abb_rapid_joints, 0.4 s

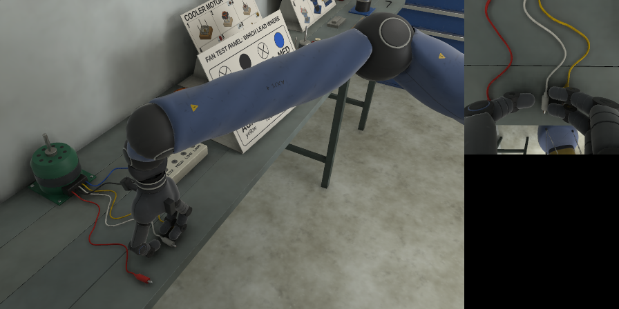R joints 115 4 -126 59 -74 37 -110, 973 -22 10, 0 0 -100, -31 -95 0, 21, tips 0 -23 159, 15 21 161, -15 21 160. Torso joints 455. Base. Camera 654 476 725, 23 -74 -63, -96 -29 -1
MoveAbsJ [114.5,4.1,-125.7,58.8,-73.9,37.5,-109.5], vmax, fine, tool0;
g_MoveTo 21.3;
Set_thumb [0.0,-22.8,158.9];
Set_index [15.2,20.9,160.5];
Set_middle [-15.2,21.0,160.0];
Set_torso [455.2];
Set_base [0.0,0.0,0.0];

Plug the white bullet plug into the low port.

MoveAbsJ [113.6,2.1,-126.1,56.0,-74.0,38.4,-109.5], vmax, fine, tool0;
g_MoveTo 21.2;
Set_index [15.2,21.0,160.5];
Set_middle [-15.2,21.0,160.1];
